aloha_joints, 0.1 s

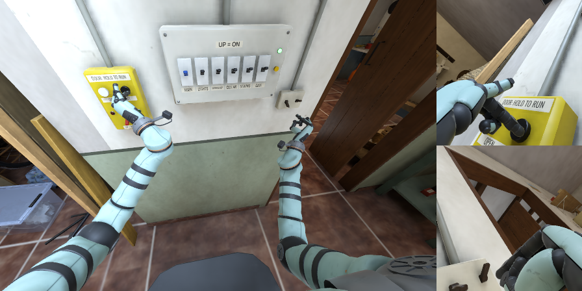R joints 18 -1 26 95 -138 -23 -153, 539 -423 1171, 97 -4 26, -18 -82 54, 0, tips 18 37 67, 15 40 104, 5 37 62. L joints 39 13 -24 95 -59 -84 158, 582 203 1296, 97 14 22, 24 -80 -56, 0, tips 43 -73 76, 15 -35 102, 5 -37 62. Torso joints 364. Camera 83 -15 1500, 71 -12 -69, -16 -99 0
[0.689, 0.232, -0.414, 1.661, -1.022, -1.470, 2.761, 0.00, 0.043, -0.073, 0.076, 0.015, -0.035, 0.102, 0.005, -0.037, 0.062, 0.310, -0.020, 0.456, 1.652, -2.416, -0.404, -2.676, 0.00, 0.018, 0.037, 0.067, 0.015, 0.040, 0.104, 0.005, 0.037, 0.062, 0.364]

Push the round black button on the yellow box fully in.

[0.701, 0.231, -0.409, 1.635, -1.021, -1.466, 2.771, 0.00, 0.027, -0.040, 0.067, 0.012, -0.035, 0.102, 0.005, -0.036, 0.063, 0.314, -0.019, 0.456, 1.644, -2.417, -0.407, -2.675, 0.00, 0.018, 0.037, 0.068, 0.014, 0.040, 0.104, 0.005, 0.037, 0.062, 0.364]
